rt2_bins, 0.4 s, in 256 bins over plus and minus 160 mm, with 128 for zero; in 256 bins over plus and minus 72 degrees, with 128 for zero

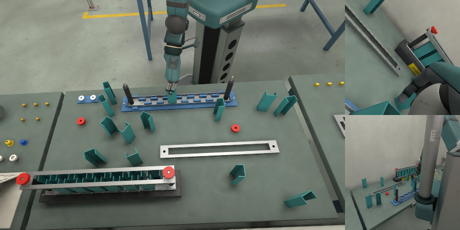R 421 287 138, 15 -11 -98, 62 79 0, 19, tips 15 23 124, 15 71 126, 7 44 74. Base. Camera 676 716 773, -26 -43 -86, -82 57 -4

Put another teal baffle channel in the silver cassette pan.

0 161 133 143 131 132 117 153 128 128 128 129 129 128 128 128 128 128 128 128
